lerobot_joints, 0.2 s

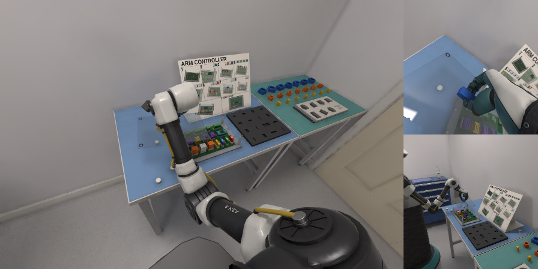R joints 40 1 109 -7 -104 10, 566 -260 121, 1 1 -100, 97 -24 0, 15, tips 16 30 124, 21 61 126, 5 59 125, -10 43 56, -22 42 51. Torso joints 221. Base. Head -36 40. Camera 136 -53 574, 51 -45 -73, -58 -81 9
{"j1.pos": 40.0, "j2.pos": 1.5, "j3.pos": 109.2, "j4.pos": -6.7, "j5.pos": -103.7, "j6.pos": 9.7, "grip.pos": 16, "thumb_x.pos": 16.3, "thumb_y.pos": 29.6, "thumb_z.pos": 124.1, "index_x.pos": 21.0, "index_y.pos": 60.6, "index_z.pos": 125.9, "middle_x.pos": 4.7, "middle_y.pos": 59.3, "middle_z.pos": 125.0, "ring_x.pos": -10.5, "ring_y.pos": 42.7, "ring_z.pos": 55.6, "little_x.pos": -22.0, "little_y.pos": 42.4, "little_z.pos": 50.9, "t1.pos": 220.7, "forward.pos": 0.0, "left.pos": 0.0, "turn_left.pos": 0.0, "pan.pos": -35.9, "tilt.pos": 39.9}

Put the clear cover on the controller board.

{"j1.pos": 38.1, "j2.pos": 6.5, "j3.pos": 112.1, "j4.pos": -1.5, "j5.pos": -105.0, "j6.pos": 11.5, "grip.pos": 0, "thumb_x.pos": 16.1, "thumb_y.pos": 65.5, "thumb_z.pos": 107.2, "index_x.pos": 19.4, "index_y.pos": 36.4, "index_z.pos": 115.1, "middle_x.pos": 5.0, "middle_y.pos": 44.0, "middle_z.pos": 117.9, "ring_x.pos": -10.7, "ring_y.pos": 43.0, "ring_z.pos": 55.3, "little_x.pos": -21.4, "little_y.pos": 41.6, "little_z.pos": 51.5, "t1.pos": 220.8, "forward.pos": 0.2, "left.pos": 0.1, "turn_left.pos": 0.0, "pan.pos": -35.9, "tilt.pos": 39.9}
